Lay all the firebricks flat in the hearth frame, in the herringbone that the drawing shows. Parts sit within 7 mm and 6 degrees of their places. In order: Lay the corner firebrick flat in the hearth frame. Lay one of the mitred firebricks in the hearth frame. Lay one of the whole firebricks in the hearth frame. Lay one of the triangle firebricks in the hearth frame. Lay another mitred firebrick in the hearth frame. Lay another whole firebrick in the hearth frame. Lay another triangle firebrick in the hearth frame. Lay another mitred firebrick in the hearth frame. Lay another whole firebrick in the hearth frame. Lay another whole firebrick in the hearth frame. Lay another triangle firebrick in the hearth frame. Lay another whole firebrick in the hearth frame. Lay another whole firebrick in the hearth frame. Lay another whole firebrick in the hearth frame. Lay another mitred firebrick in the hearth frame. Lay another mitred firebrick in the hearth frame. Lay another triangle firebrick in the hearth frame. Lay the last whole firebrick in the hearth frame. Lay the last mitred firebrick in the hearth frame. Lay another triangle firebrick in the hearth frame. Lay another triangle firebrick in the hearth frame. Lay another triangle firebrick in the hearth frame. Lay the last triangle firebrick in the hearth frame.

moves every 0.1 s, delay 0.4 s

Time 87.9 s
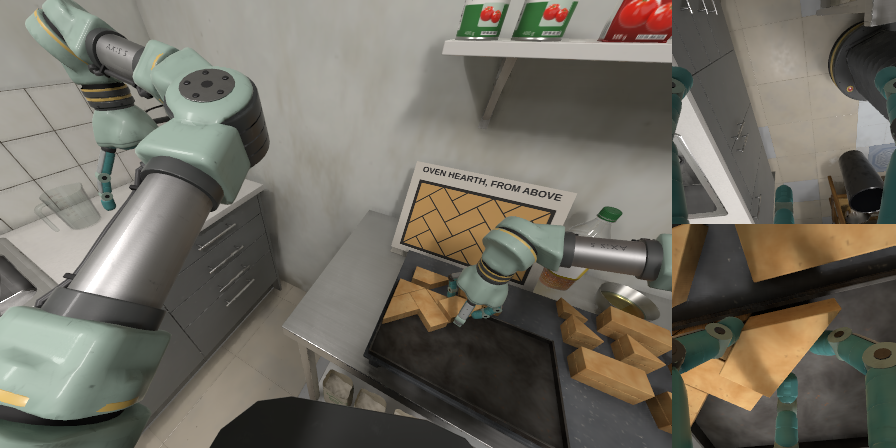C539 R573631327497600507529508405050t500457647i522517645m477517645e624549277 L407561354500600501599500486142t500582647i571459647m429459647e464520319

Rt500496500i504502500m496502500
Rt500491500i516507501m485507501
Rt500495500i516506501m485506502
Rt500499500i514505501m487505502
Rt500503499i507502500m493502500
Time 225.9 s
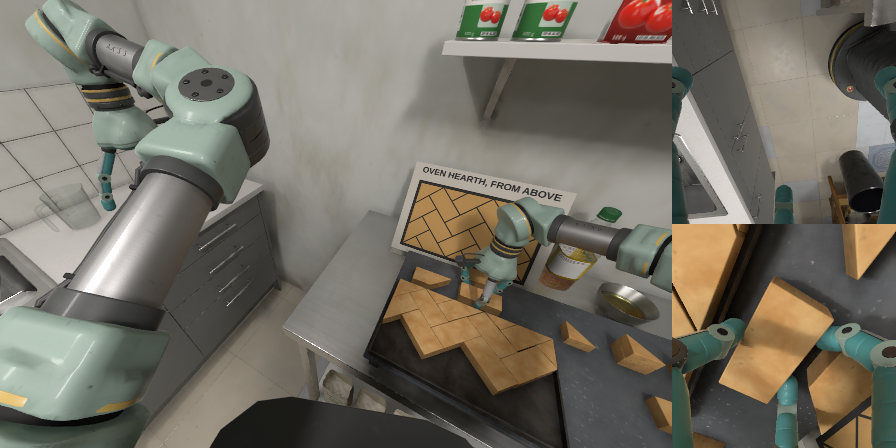C539 R594636344498600493548507588055t500459647i528519645m474519645e619556284 L407561354500600501599500486142t500582647i571459647m429459647e464520319

R495461496500506500500
R492468490500512500500
R489480485500519500500
R488488482500523500500
R487495480500525500500
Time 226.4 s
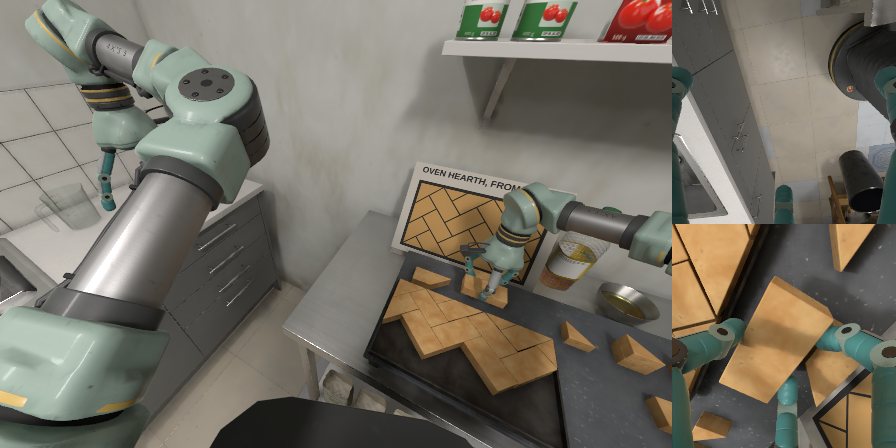C539 R594625344497600493549507587055t500459647i527519645m474519645e619550283 L406561354500600501599500486142t500582647i571459647m429459647e464520319

R486498480500526500500
R485499480500526501500
R485499481500527501500
R486499481500527501500e507511492
R485499480499527500500
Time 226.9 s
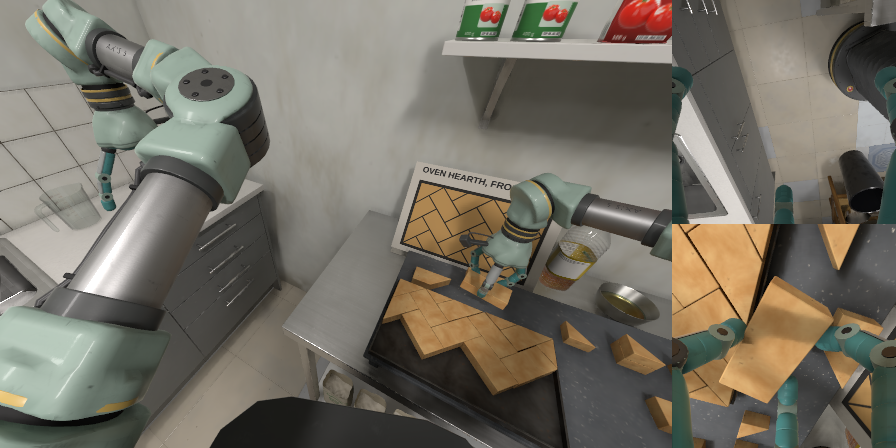C539 R590620338495600494570507571055t500459647i527519645m474519645e623548279 L407561354500600501599500486142t500582647i571459647m429459647e464520319

R486499479499527500500
R485499480500526500500
R485498480500526500500
R486498480500526500500
R486498480500527500500
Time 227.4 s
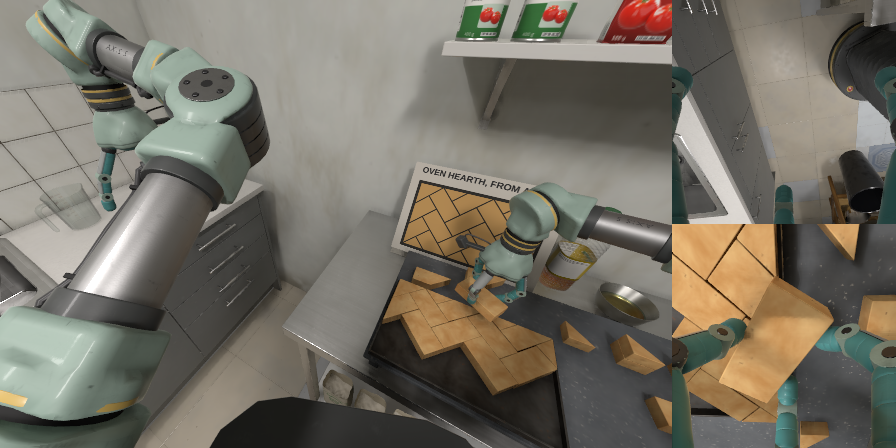C539 R584621331493600496590508543055t500459647i527519645m474519645e626551275 L407561354500600501599500486142t500582647i571459647m429459647e464520319

R486498480500527500500
R486498480500527501500
R485498480500527501500
R486499480500526501500
R486499480500526500500
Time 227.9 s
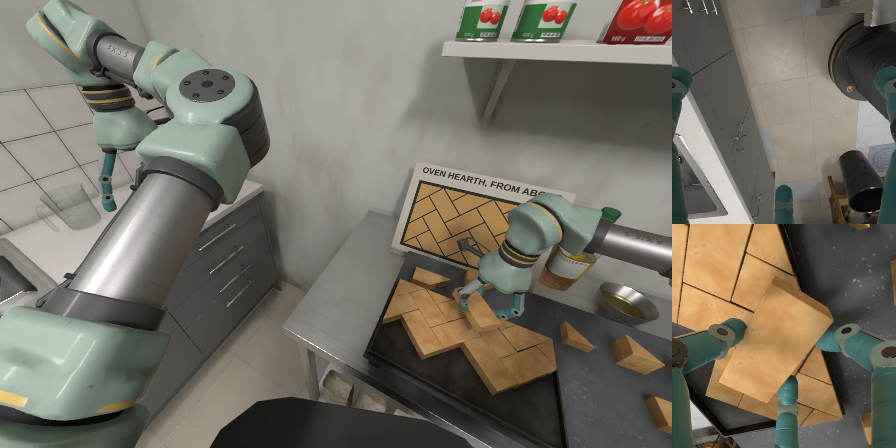C539 R579621324493600499599508510055t500459647i527519645m474519645e628554272 L407561354500600501599500486142t500582647i571459647m429459647e464520319

R486499480499526500500
R486499480499527500500
R486499480500527500500
R487499480500527500500
R487499480500527500500
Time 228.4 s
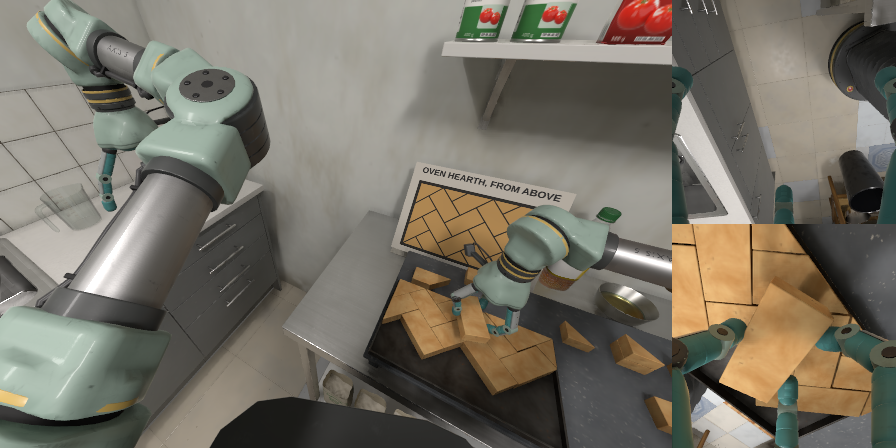C539 R575622318492600501598508480055t500459647i527519645m474519645e629556269 L407561354500600501599500486142t500582647i571459647m429459647e464520319

R487498481500527500500
R486499480500526500500
R486498480500526500500
R486498480500526500500
R486498480500526500500
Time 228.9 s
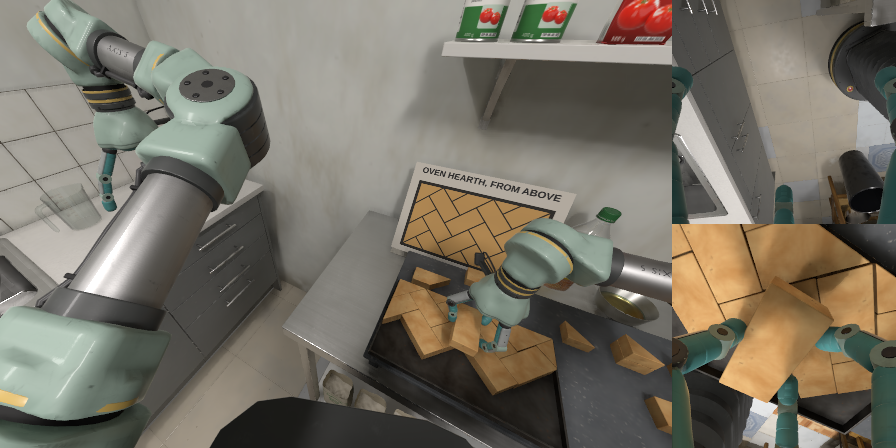C539 R570622311493600504585508448055t500459647i527519645m474519645e630558268 L407561354500600501599500486142t500582647i571459647m429459647e464520319

R487499481500525500500
R487499482500524501500
R489499484500522500500
R489499485500520500500
R490499487500517500500
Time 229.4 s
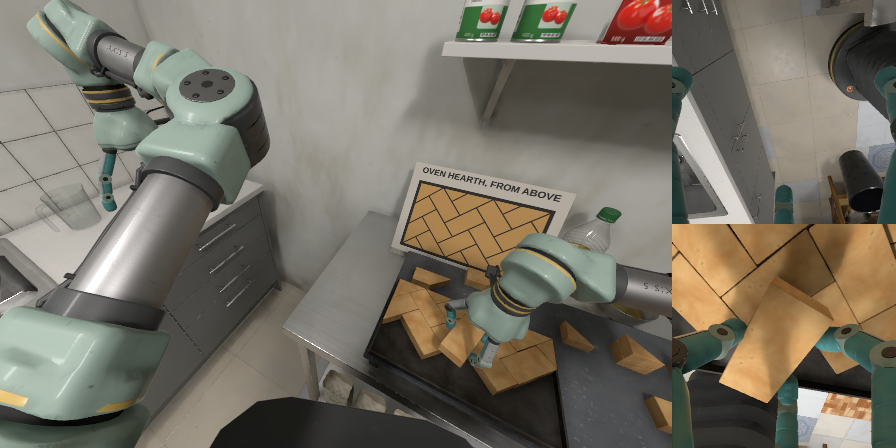C539 R564622304495600506560508421055t500459647i527519645m474519645e630562269 L407561354500600501599500486142t500582647i571459647m429459647e464520319

R490500488500515500500
R492503490500513500500
R493507492500511500500
R495510494
R497512496
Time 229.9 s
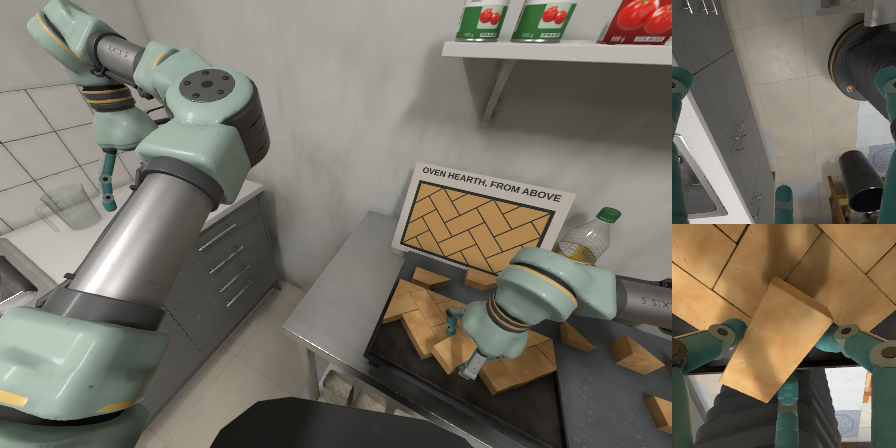C539 R560623299496600507538508408055t500459647i527519645m474519645e628564271 L407561354500600501599500486142t500582647i571459647m429459647e464520319

R498510498
R499507499500501500500
hold
R499501499
hold
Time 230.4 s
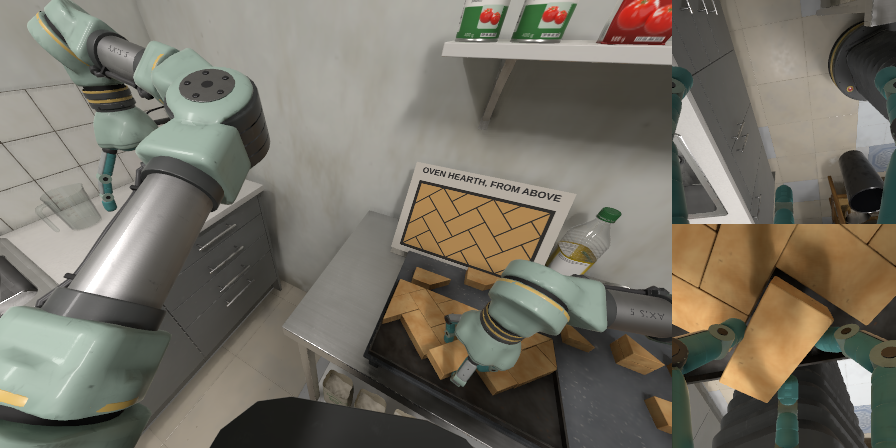C539 R559627297497600507529508405055t500459647i527519645m474519645e627568271 L407561354500600501599500486142t500582647i571459647m429459647e464520319

hold
hold
hold
R499499499
R498501499501501500500
R498503499
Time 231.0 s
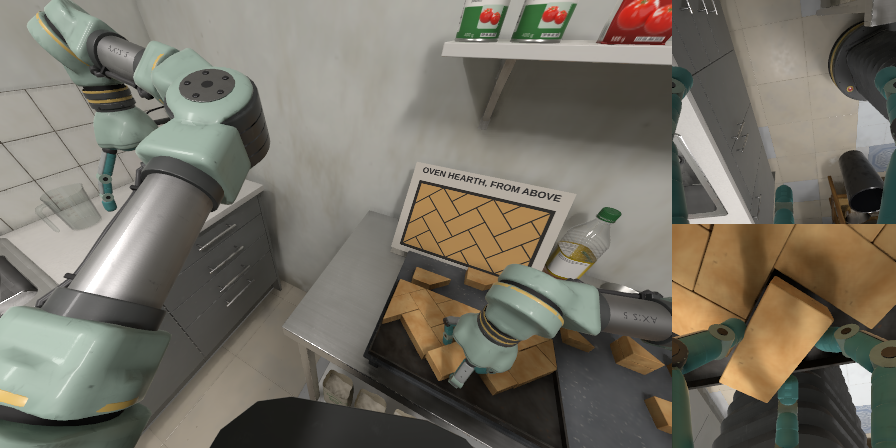C539 R559628297497600507529508404055t500459647i527519645m474519645e627568271 L407561354500600501599500486142t500582647i571459647m429459647e464520319

R498504499
R499503500
R500503500500500500500
R501503501
R501503501
R500503500
R500502500
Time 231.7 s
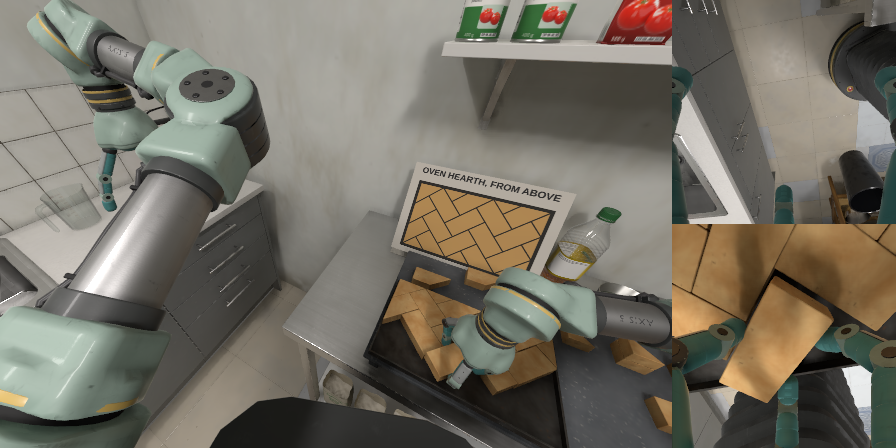C539 R558629297497600508528508404055t500459647i527519645m474519645e627570272 L407561354500600501599500486142t500582647i571459647m429459647e464520319

hold
hold
R499499499
hold
hold
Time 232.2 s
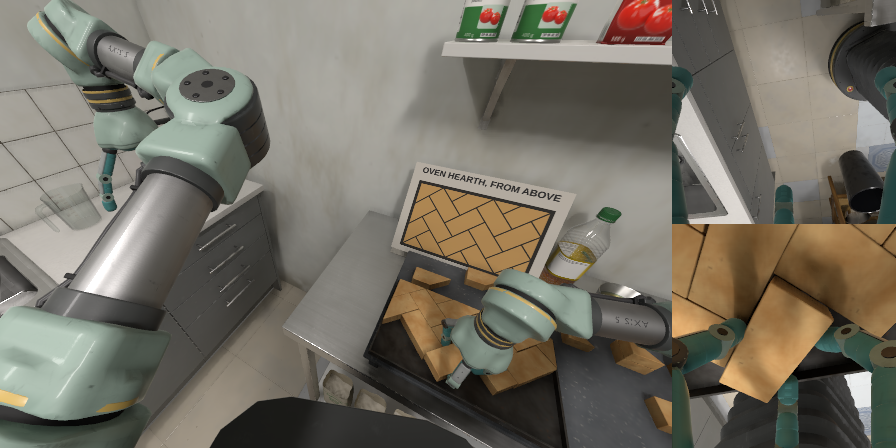C539 R559631298497600507528508404055t500459647i527519645m474519645e627571271 L407561354500600501599500486142t500582647i571459647m429459647e464520319

R499498499
Rt500509498i496495498m503495498
Rt500503500i499498500m501498500
Rt500499500i501500500m499500500
Rt500498500i502501500m498501500
Rt500497500i503501500m497502500
R499499499t500494499i508504500m492504500
Rt500496500i510503501m489504501
Rt500499500i509502501m490502501
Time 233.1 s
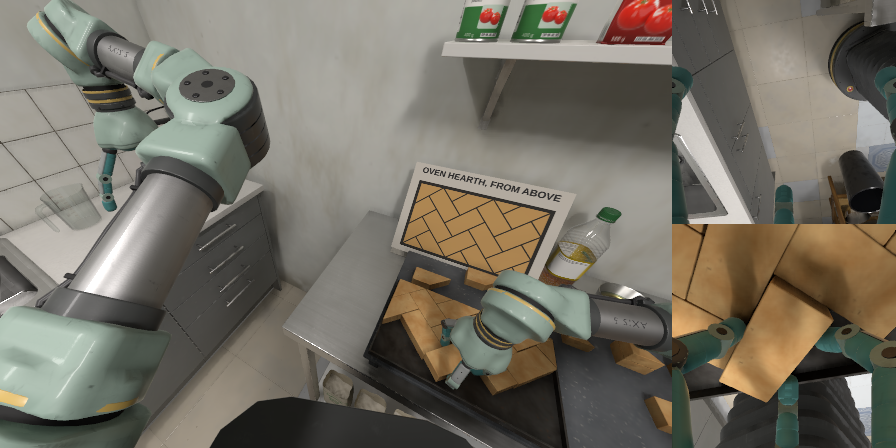C539 R559632298497600507528508404057t500457647i527520645m474520646e627571271 L407561354500600501599500486142t500582647i571459647m429459647e464520319

hold
Rm497500500
Ri502500500m498500500
hold
hold
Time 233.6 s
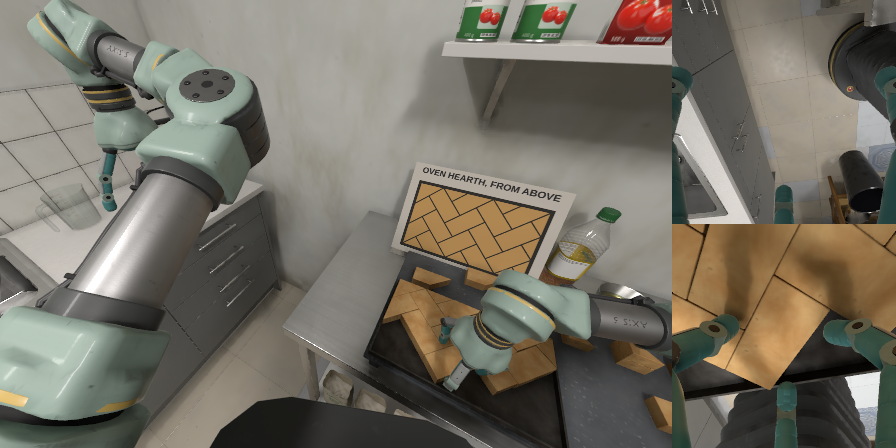C539 R559632298497600508528508404074t500453647i538523646m463523646e627571271 L407561355500600501599500486142t500582647i571459647m429459647e464520319

R499496499
R499493499
R499487499
R499482499
R499481499
R499482499
R499486499
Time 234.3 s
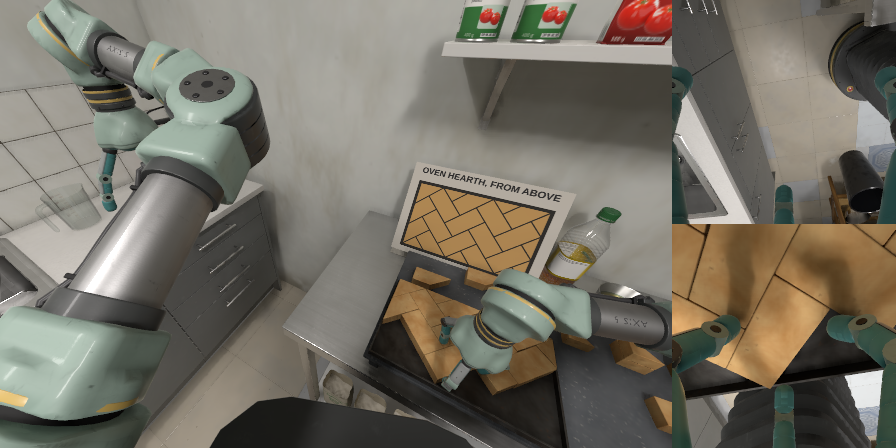C539 R559631298497600508528508404076t500454647i540523646m460523646e627571271 L407561355500600501599500486142t500582647i571459647m429459647e464520319

R499490499499500499500
hold
hold
R499498499500500500500
R499499499
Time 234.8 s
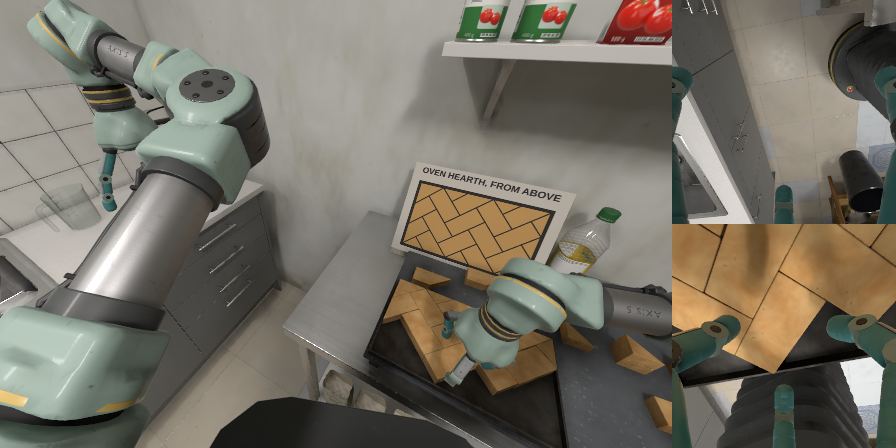C539 R559625298497600508528508404076t500454647i540523646m460523646e627567272 L407561354500600501599500486142t500582647i571459647m429459647e464520319

hold
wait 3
R500499499
hold
hold
R501494499
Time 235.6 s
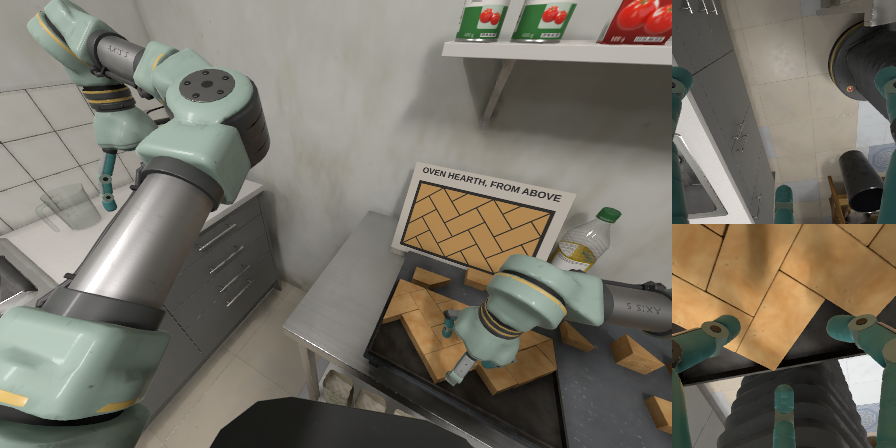C539 R559624298497600507528508404076t500454647i540523646m460523646e627566273 L407561355500600501599500486142t500582647i571459647m429459647e464520319

R502490500500498500500
R504488503500495500500
R506490506500491500500
R509494510500486500500
R511496514500482500500
R514498516500479500500
R515499519500476500500
R516499520500475500500
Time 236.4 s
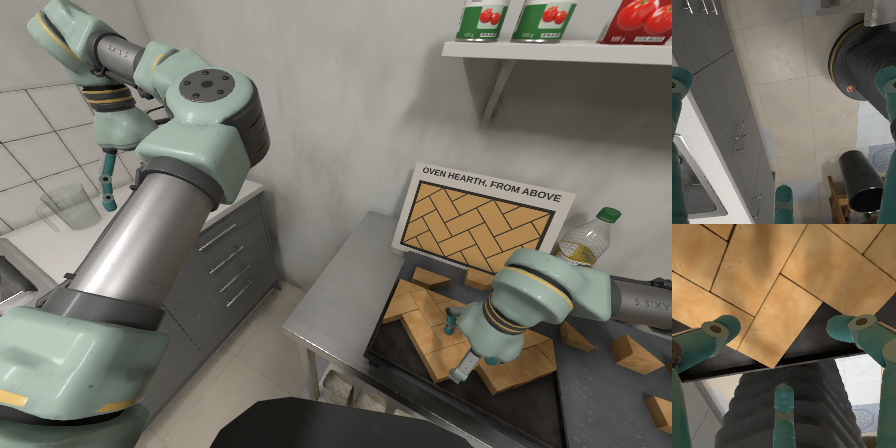C539 R560622299497600507531508405076t500454647i540523646m460523646e628565272 L407561354500600501599500486142t500582647i571459647m429459647e464520319

R516499521500474500500
R516499522500474500500
R516500522501474500500
R516500523501474500500
R516500522501474500500
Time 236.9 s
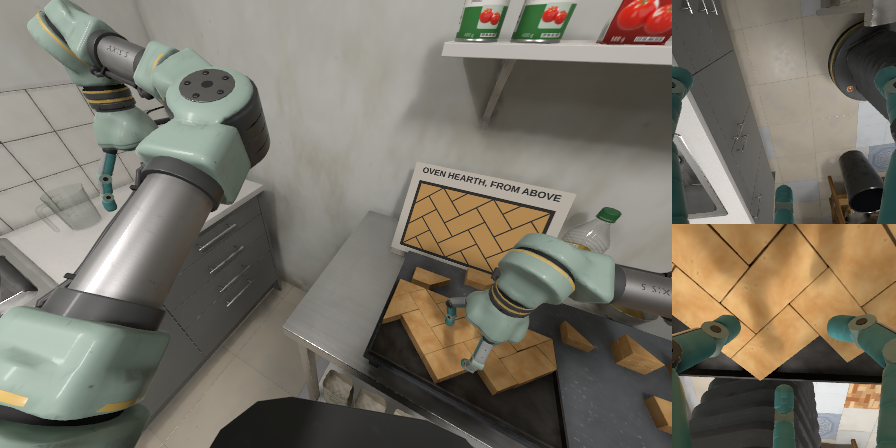C539 R566622306495600505558507419076t500454647i540523646m460523646e630561269 L407561355500600501599500486142t500582647i571459647m429459647e464520319

R517500523501474500500
R517500523500474500500
R516500523500473500500
R515499522500473500500
R515498522501473500500
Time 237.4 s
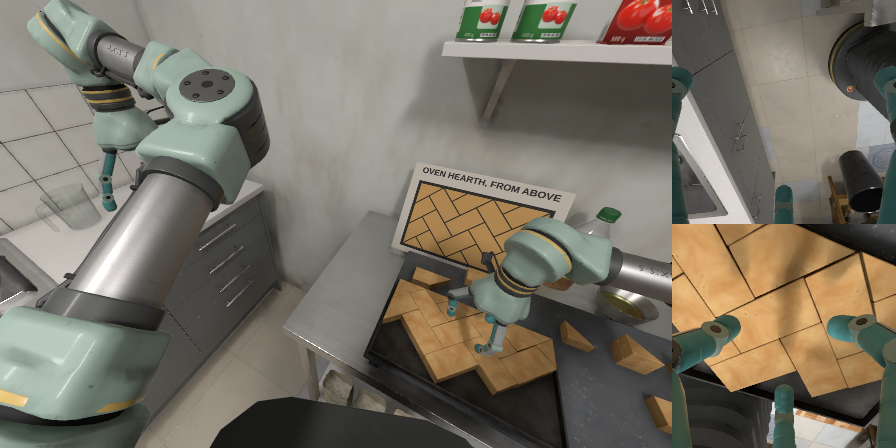C539 R572622314493600504581508442076t500454647i540523646m460523646e630559269 L407561354500600501599500486142t500582647i571459647m429459647e464520319

R515497522501474500500
R515497522501474500500
R515497522500474499500
R515497522500474499500
R516498521500474499500
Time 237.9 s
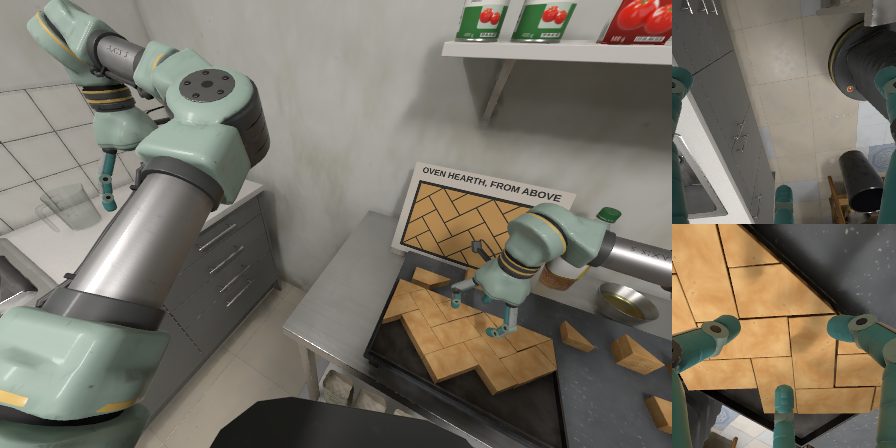C539 R578622323492600501596508473076t500454647i540523646m460523646e629556270 L407561354500600501599500486142t500582647i571459647m429459647e464520319

R516498521500474500500
R515498522501473500500
R515498523501473500500
R515498524501473500500
R516498524500474500500
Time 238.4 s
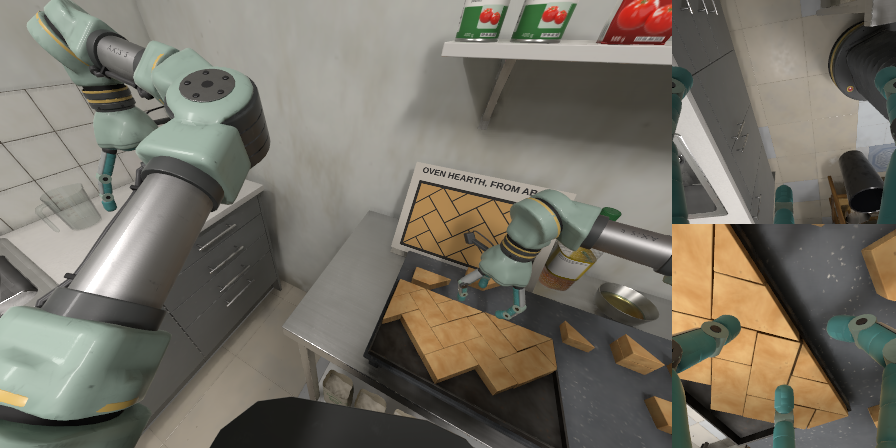C539 R584622331493600498600507502076t500454647i540523646m460523646e627554274 L407561354500600501599500486142t500582647i571459647m429459647e464520319

R516499523500474500500
R516499522500474500500
R516499521500474500500
R515498521501474500500
R514498521501474499500
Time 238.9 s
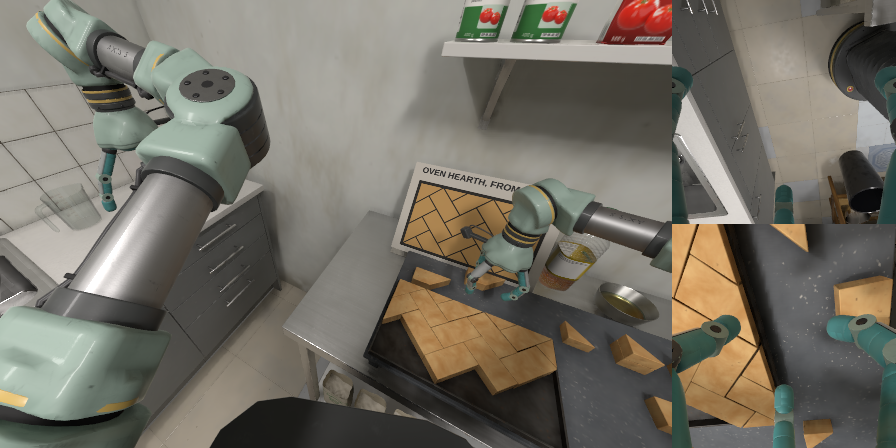C539 R590622340493600496593508536076t500454647i540523646m460523646e623552278 L407561354500600501599500486142t500582647i571459647m429459647e464520319

R513498520501475499500
R513498519500476499500
R512498517500479500500
R512499515500480500500
R511501513500483500500
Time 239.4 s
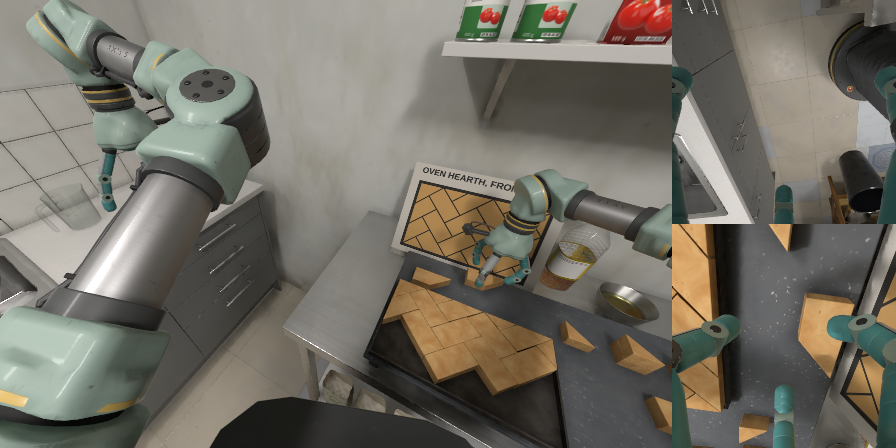C539 R597622349495600494574508567076t500454647i540523646m460523646e617551285 L407561354500600501599500486142t500582647i571459647m429459647e464520319

R509506510500485500500
R507513507
R504518504501494500500
R503520501
R501518500
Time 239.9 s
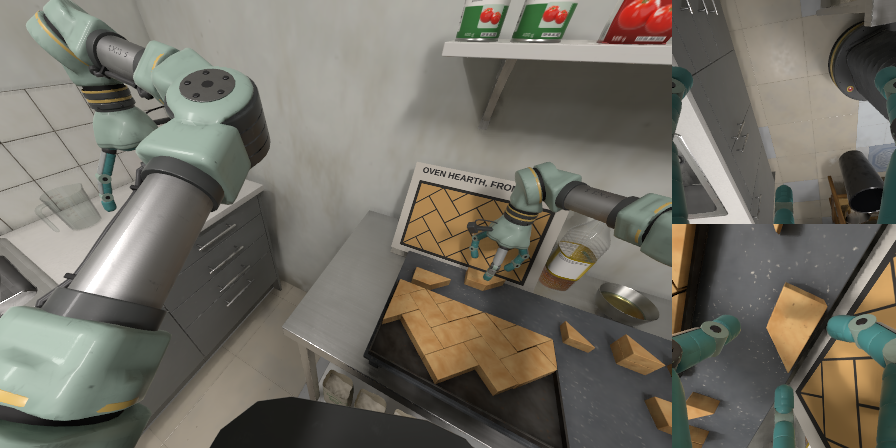C539 R602622356496600493555508583076t500454647i540523646m460523646e612551289 L407561354500600501599500486142t500582647i571459647m429459647e464520319

R500513499
R499509498
hold
hold
hold
